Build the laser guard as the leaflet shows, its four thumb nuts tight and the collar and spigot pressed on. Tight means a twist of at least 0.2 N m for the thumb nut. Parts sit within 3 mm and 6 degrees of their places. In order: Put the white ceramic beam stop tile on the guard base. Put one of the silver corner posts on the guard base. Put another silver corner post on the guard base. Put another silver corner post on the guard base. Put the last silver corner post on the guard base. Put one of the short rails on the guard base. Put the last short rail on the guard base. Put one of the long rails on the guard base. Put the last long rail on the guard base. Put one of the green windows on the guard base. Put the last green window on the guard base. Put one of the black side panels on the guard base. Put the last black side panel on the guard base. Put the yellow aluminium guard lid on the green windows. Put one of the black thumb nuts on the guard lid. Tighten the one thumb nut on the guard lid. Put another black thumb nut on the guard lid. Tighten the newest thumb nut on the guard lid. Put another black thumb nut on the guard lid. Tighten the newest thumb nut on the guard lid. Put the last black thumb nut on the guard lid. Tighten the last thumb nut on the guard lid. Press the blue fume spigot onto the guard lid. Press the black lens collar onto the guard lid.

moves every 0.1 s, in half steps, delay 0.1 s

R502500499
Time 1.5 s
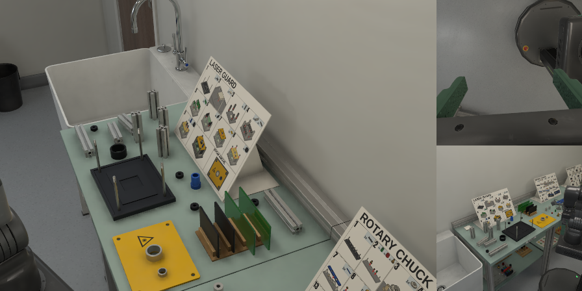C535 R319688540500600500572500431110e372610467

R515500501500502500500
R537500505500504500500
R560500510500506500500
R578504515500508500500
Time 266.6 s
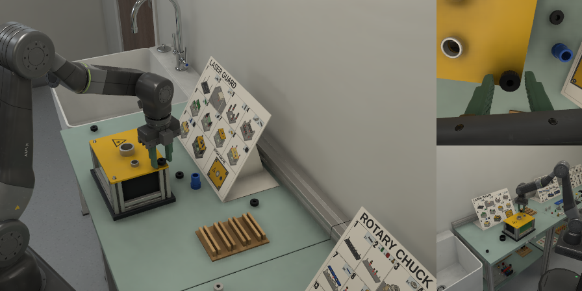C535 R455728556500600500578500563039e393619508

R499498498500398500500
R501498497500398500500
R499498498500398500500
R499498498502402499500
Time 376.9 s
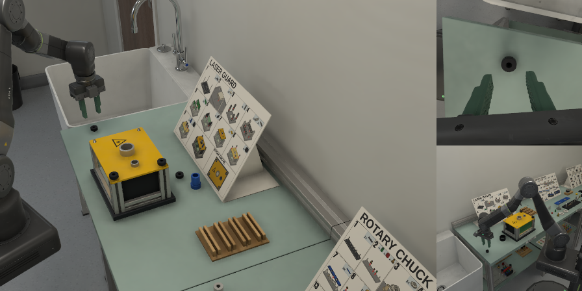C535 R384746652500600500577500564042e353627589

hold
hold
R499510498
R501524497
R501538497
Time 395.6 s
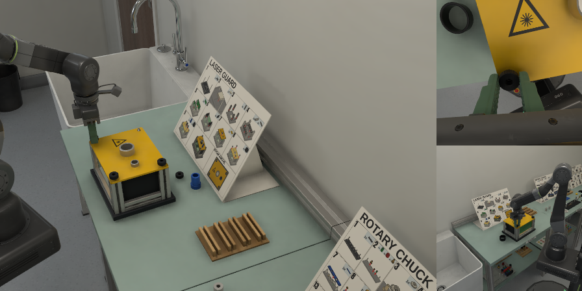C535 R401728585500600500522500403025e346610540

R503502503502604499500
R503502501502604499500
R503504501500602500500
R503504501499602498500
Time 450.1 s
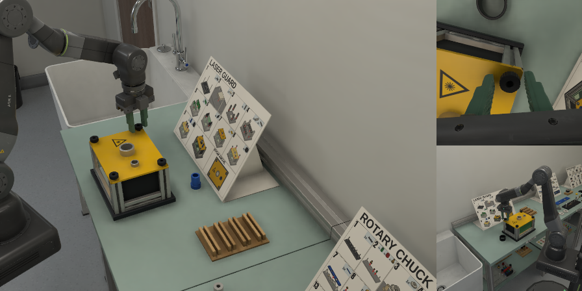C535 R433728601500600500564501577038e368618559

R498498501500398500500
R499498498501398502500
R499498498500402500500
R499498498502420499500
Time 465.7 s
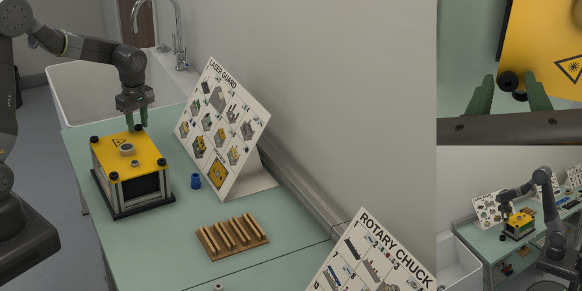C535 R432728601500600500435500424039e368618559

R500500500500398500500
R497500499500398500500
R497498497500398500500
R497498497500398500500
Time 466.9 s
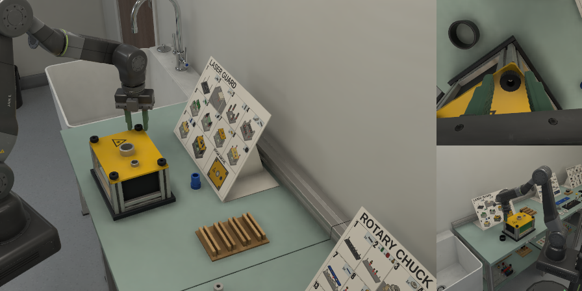C535 R433728601499600500600501492039e368618559

R498498501502398499500
R498498501499398498500
R500498500499398498500
R499498498500398500500
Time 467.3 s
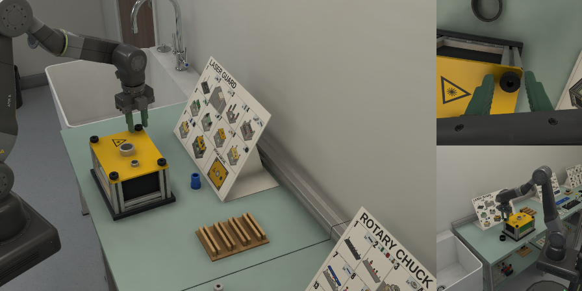C535 R433728601500600500577500564039e368618559

R499498498500398500500
R497500499500400500500
R497500499500400500500
R498498501500402500500
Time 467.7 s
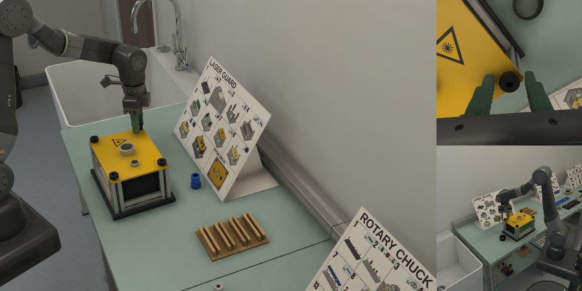C535 R433728601500600500502500600039e368618559

R500498500500418500500
R499498498500442500500
R499498498500470500500
R497498499502490499500
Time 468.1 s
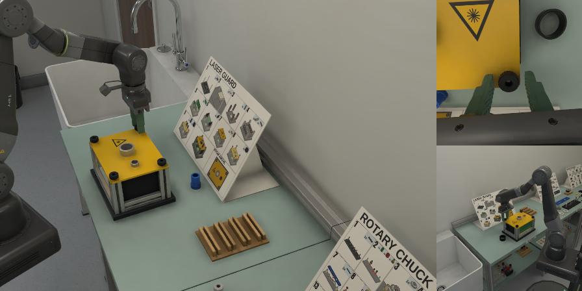C535 R433728601500600499451501587039e368618560

hold
hold
R499500498500500500461
hold
hold
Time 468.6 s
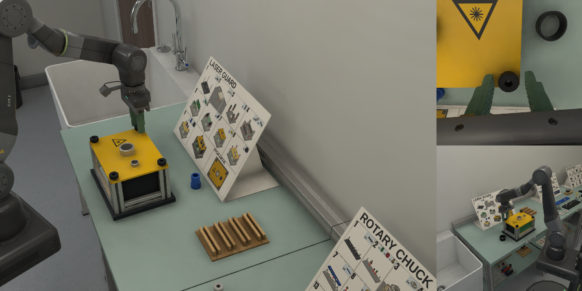C535 R433728601500600500449500586039e368618559

R497498499
hold
hold
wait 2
R497498499500526500500
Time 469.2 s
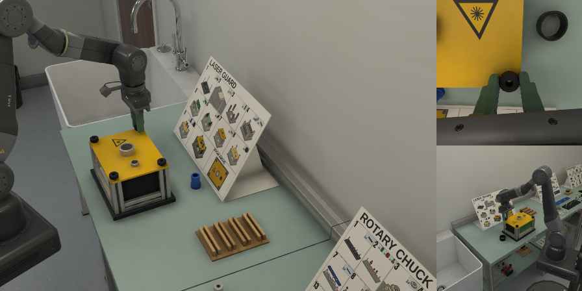C535 R433728601500600500449500586025e368618559

R499498498500552500500
R499498498500574500500
R500498500500590500500
R498498501500598500500
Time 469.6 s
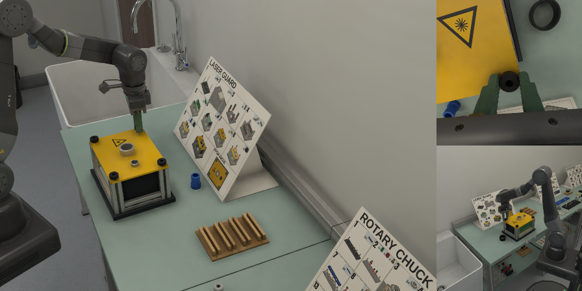C535 R433728601500600500481500598025e368618559

R497498499500598500500
R497498499500598500500
R497498499500598500500
R497500499500598500500
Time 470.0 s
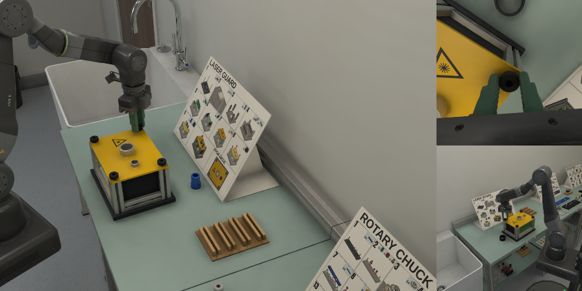C535 R433728601500600500552500586025e368618559

R497500499500600500500
R497500499500600500500
R497500499500598500500
R497500499500598500500
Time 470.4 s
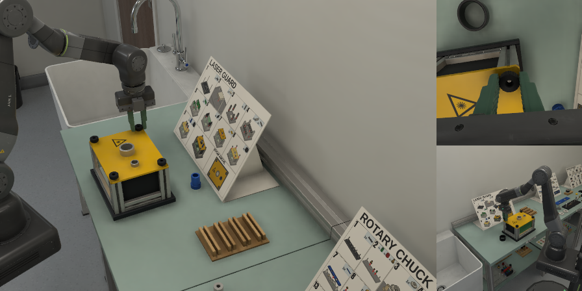C535 R433728601500600500596500528025e368618559

R497500499500598500500
R497500499500598500500
R497500499500598500500
R497500499500600500500
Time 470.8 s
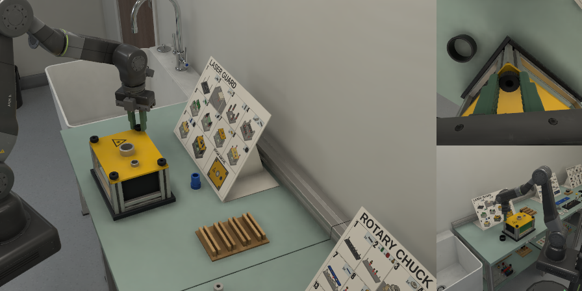C535 R433728601500600500590500456025e368618560

R496500499500600500500
R496500499500598500500
R496500499500598500500
R495500497500598500500
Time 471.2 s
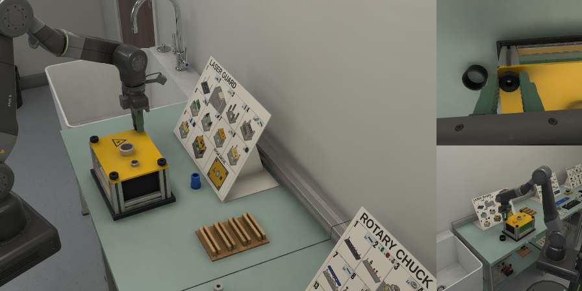C535 R433728601500600500537500407025e368618560

R495498497500598500500
R495500497500598500500
R495500497500598500500
R495500497500600500500
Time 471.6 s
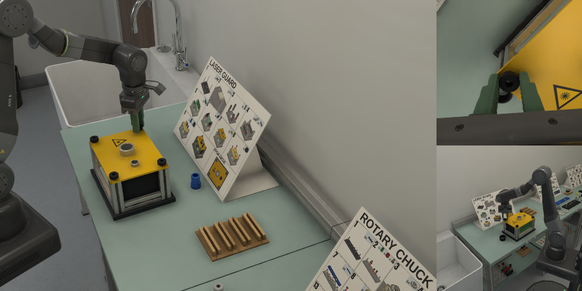C535 R433728601500600500465500406025e368618559

R495500497500600500500
R496500499500598500500
R496500499500598500500
R496500499500598500500
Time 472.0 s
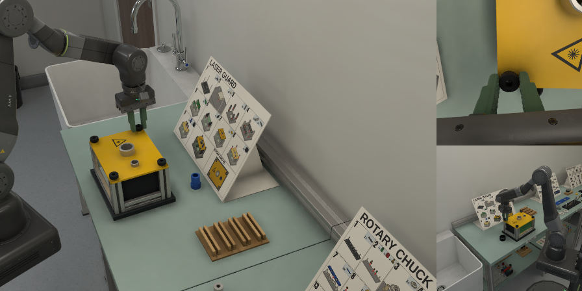C535 R433728601500600500415500447025e368618559

R495500497500596500500
R496500499500578500500
R496500499500558500500
R496500499500540500500
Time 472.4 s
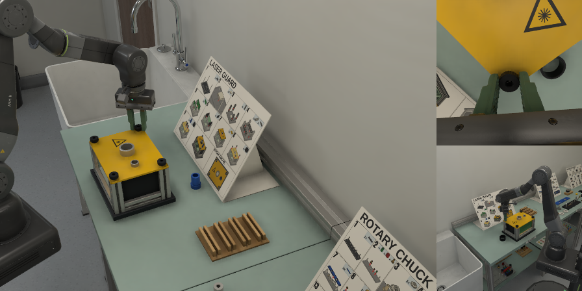C535 R433728601500600500401500515025e368618559

R495500497500528500500
R495500497500520500500
R495500497500514500500
R495500497500512500500
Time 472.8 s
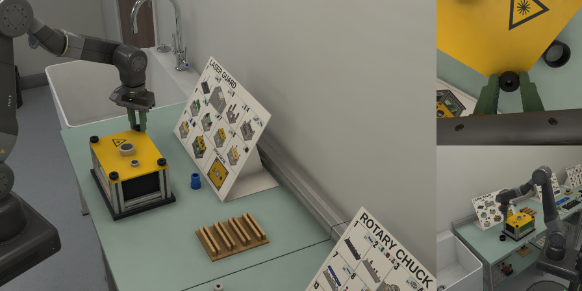C535 R433728601500600500410500544025e368618559

R495500497500512500500
R495500497500508500500
hold
hold
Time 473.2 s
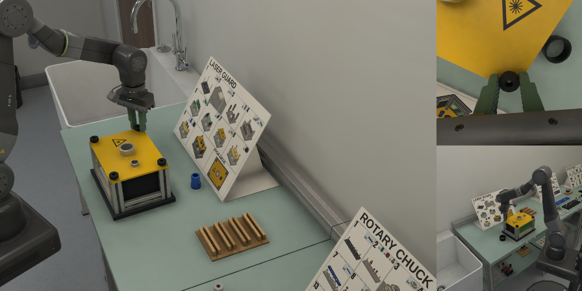C535 R433728601500600500414500551025e368618559

R495500497500498500514
R495500497500498500513
hold
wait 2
R499498498
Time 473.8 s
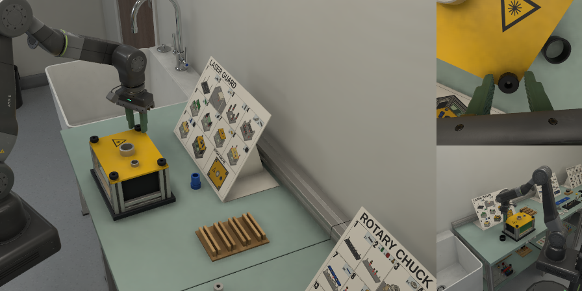C535 R432729601500600500414500551038e368618559

hold
hold
hold
R500498500500476500500
R500500500500446500500
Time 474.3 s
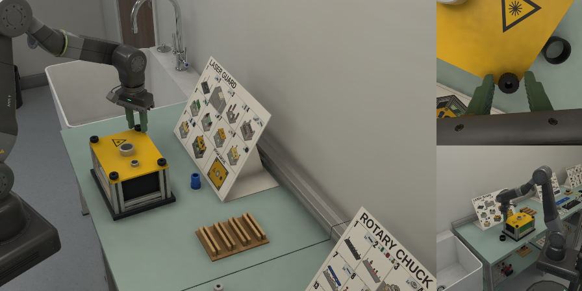C535 R432729601500600500413500549038e368618559

R499500498500422500500
R497500499500408500500
R497498499500400500500
R498498501500398500500
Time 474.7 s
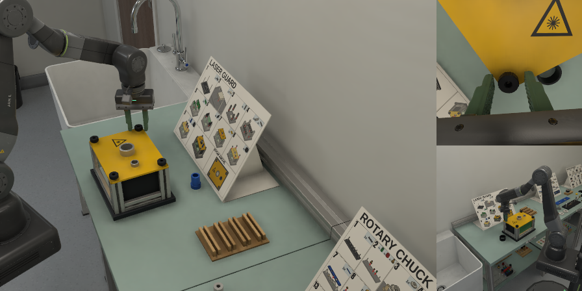C535 R432729601500600500400500491038e368618559

R500498500500398500500
R499500498500398500500
R499500498500398500500
R497498499500398500500
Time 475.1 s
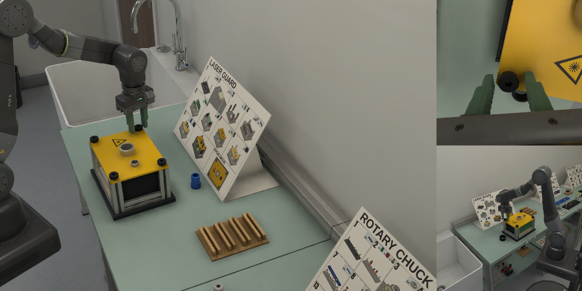C535 R432729601500600500435500424038e368618560

R497498499500398500500
R497498499500400500500
R497498499500400500500
R497498499500398500500
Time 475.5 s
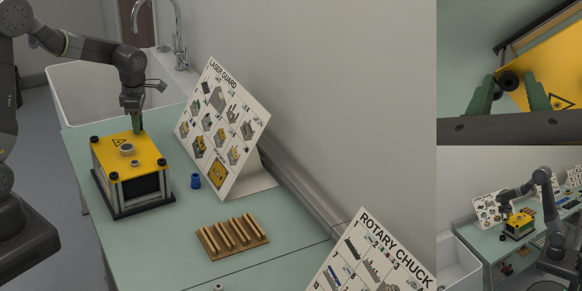C535 R432729601500600500505500400038e368618560

R499500498500398500500
R500500500500398500500
R500500500500398500500
R497498499500398500500
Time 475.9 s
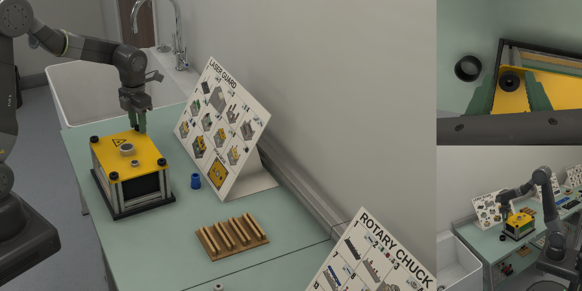C535 R433729601500600500573500432038e368618560

R499498498500398500500
R499498498500398500500
R499498498500398500500
R497498499500398500500
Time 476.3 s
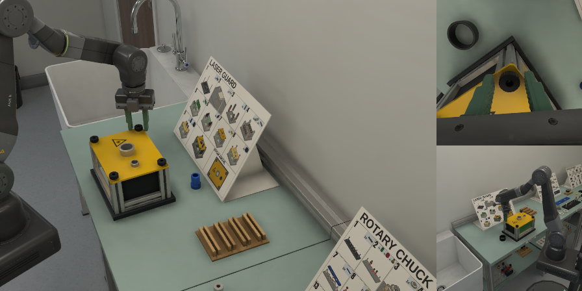C535 R433729601500600500600500502038e368618560

R497498499502400499500
R497498499502400499500
R497498499500398500500
R498500501500398500500
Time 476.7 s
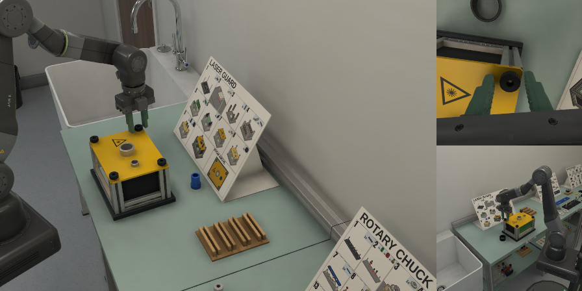C535 R433728601500600500578500563038e368618559

R498500501500398500500
R499500498499398498500
R497498499499398498500
R497498499500402500500
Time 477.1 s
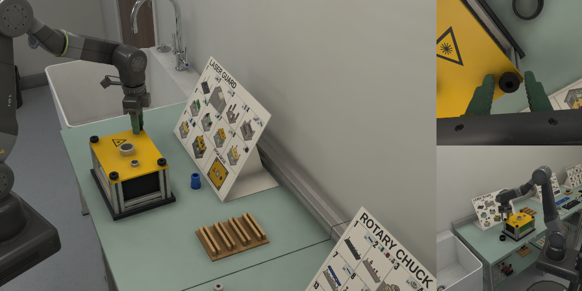C535 R433729601500600500502500600038e368618560

R497500499500420500500
R499500498500442500500
R499498498500468500500
hold
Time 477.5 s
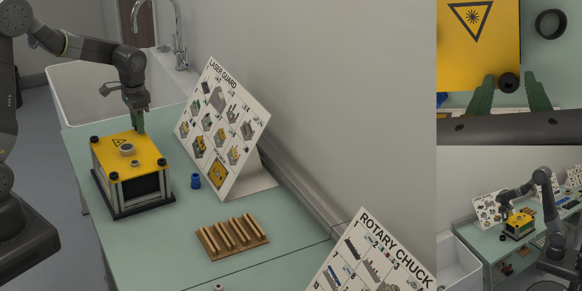C535 R433729601500600500451501587038e368618560

hold
R497500499500502500462
hold
R499498498
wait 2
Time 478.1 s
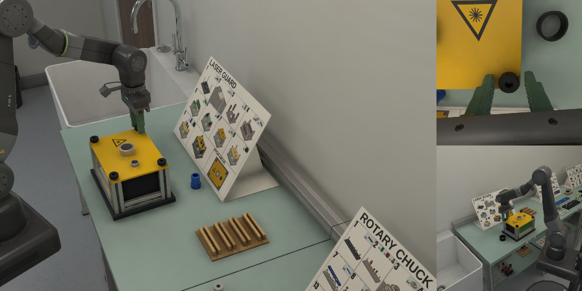C535 R433729601500600500450501587035e368618560

hold
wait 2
R500500500502522499500
R500500500502548499500
R500500500500570500500
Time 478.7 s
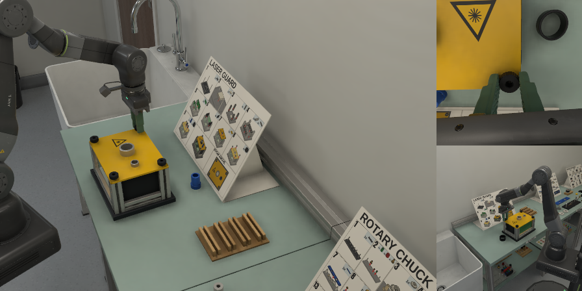C535 R433729601500600499452501588025e368618560

R500500500500584500500
R500500500502590499500
R497500499502590499500
R497498499500590500500
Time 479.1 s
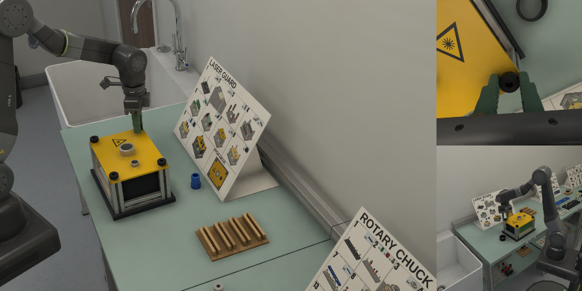C535 R433729601500600500513500599025e368618560

R497498499500592500500
R497498499500592500500
R497498499500592500500
R497498499500592500500
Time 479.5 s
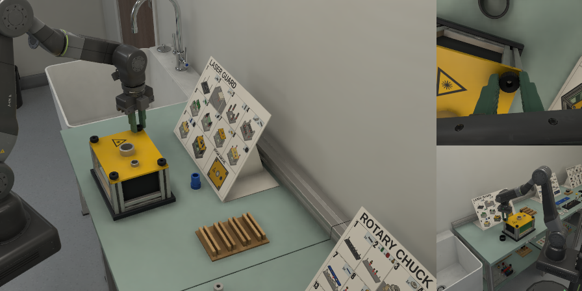C535 R433729601500600500573500569025e368618560

R497500497500592500500
R497500497500592500500
R497500497500592500500
R497500497500592500500
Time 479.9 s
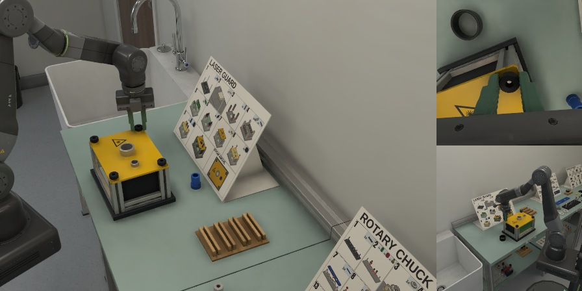C535 R433729601500600500600500507025e368618560

R497500499500592500500
R497498499500592500500
R497498499500590500500
R497498499502574499500
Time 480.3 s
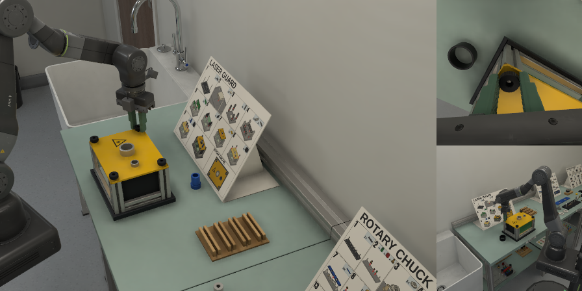C535 R433729601500600500587500450025e368618560

R497498499502556499500
R497498499500540500500
R500498500500528500500
R500498500500520500500
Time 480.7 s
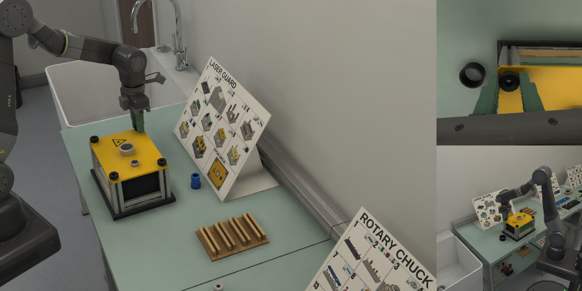C535 R433729601500600500550500413025e368618560

R499498498500518500500
R499498498500516500500
R499498498500514500500
hold
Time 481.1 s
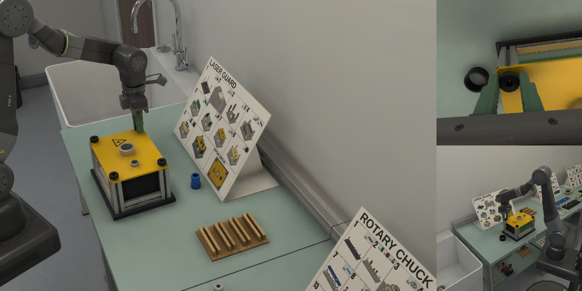C535 R433729601500600500538500408025e368618560

R497498499500504500500
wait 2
R497498499500502500515
R499498498500500500509
hold
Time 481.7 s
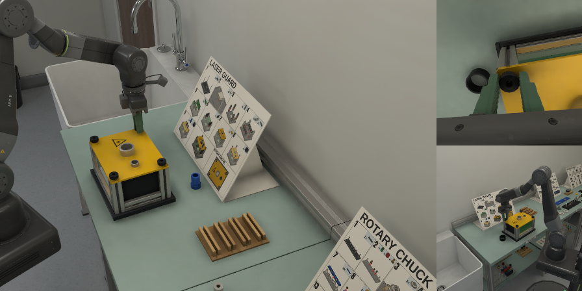C535 R433729601500600500534500406025e368618560

hold
R497500499
R497500499
hold
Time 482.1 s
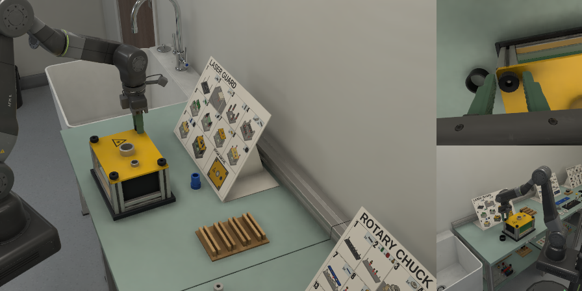C535 R433729601500600500535500406034e368618560

hold
R497494499
R498488501
R500482500
R499482498
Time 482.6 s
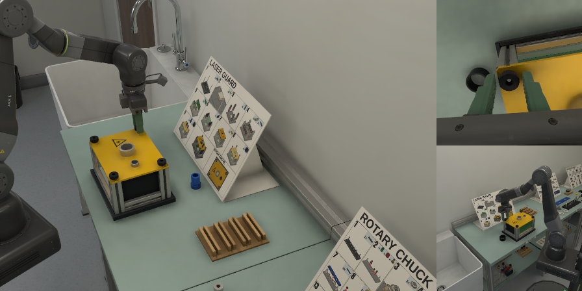C535 R433728601500600500535500406034e368618559

R497488497
hold
hold
R500500500500500500482
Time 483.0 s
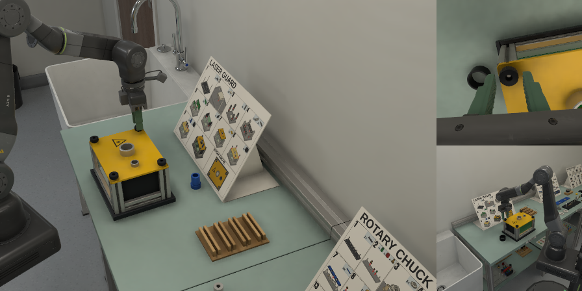C535 R433725600500600500535500406034e367617558

hold
hold
R497498499
hold
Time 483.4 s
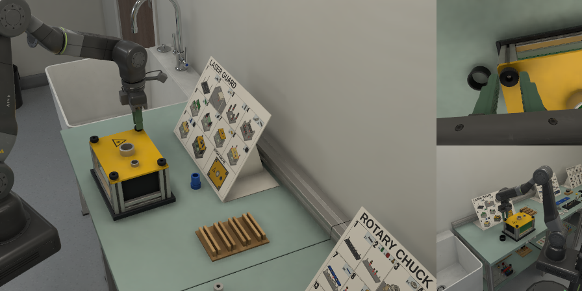C535 R433725601500600500535500406017e367617559

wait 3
R499500498
R499502498
R499504498
R498508501
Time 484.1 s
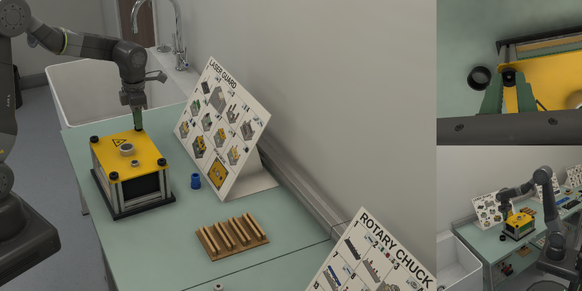C535 R433726601500600500535500406016e367617559

R498514501
R498522501
R499530498
R499538498
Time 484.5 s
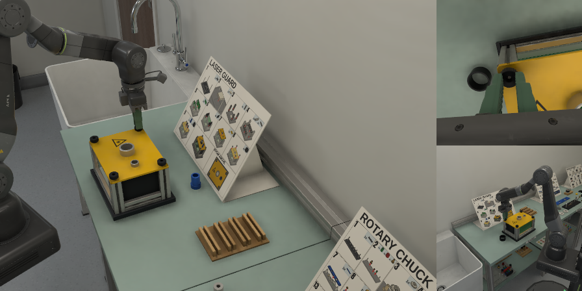C535 R433726601500600500535500406016e368617559

R499544496501502502500
R497546497499506503500
R497546497499512503500
R497546499499516503500
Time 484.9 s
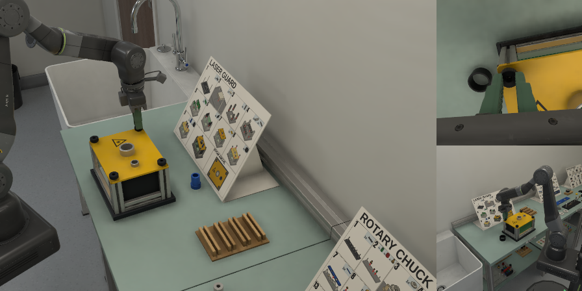C535 R433726601501600501533500406015e368617559

R497546499499516503500
R497546499499516503500
R497546497499518504500
R497546499499518504500
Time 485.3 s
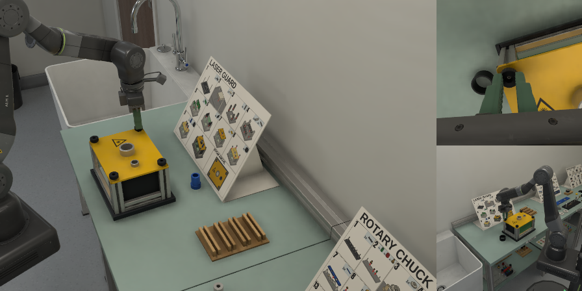C535 R433726601502600501523500403015e367617559

R497546499499516503500
R497546499499516503500
R497546499499518504500
R497546499499518504500
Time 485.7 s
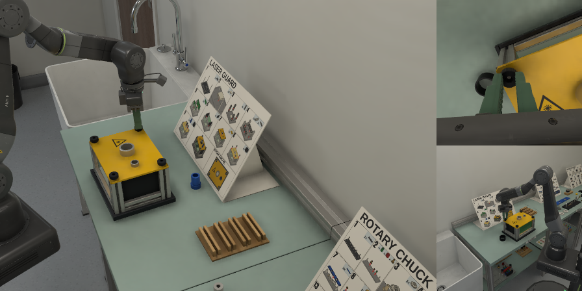C535 R433726601501600501513500401015e367617559

R497546499499518503500
R497546499499518503500
R497546499499518503500
R497544499499518503500
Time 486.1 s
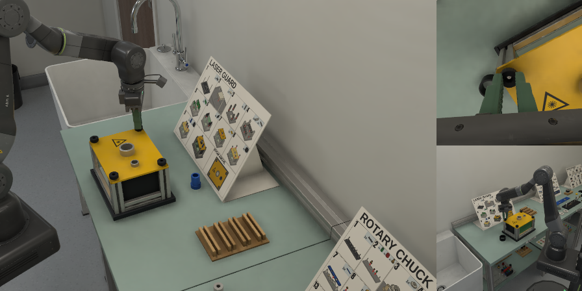C535 R433726601501600500502500400015e368617559

R496544499499516503500
R496544499499516503500
R497544499499516503500
R497544499501512504500
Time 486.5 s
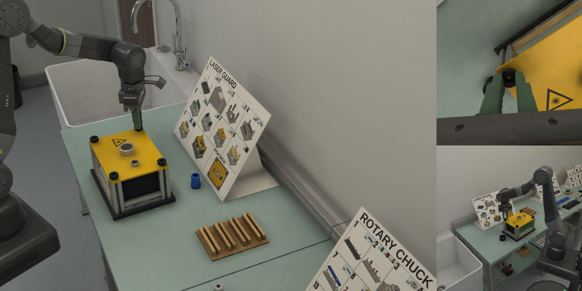C535 R433726601501600500492500400015e367617559

hold
R497544499499504503500
hold
hold
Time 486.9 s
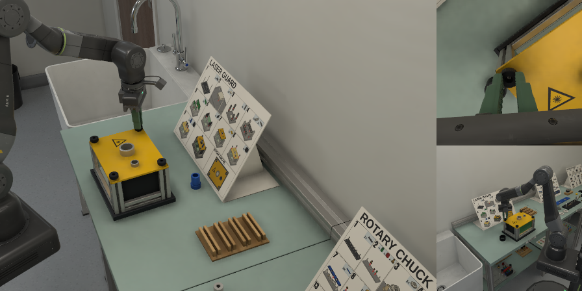C535 R433726601501600500490500401015e368617559

R496544499499510504500
R496544499499514504500
R494544500499516504500
R494544500499518504500
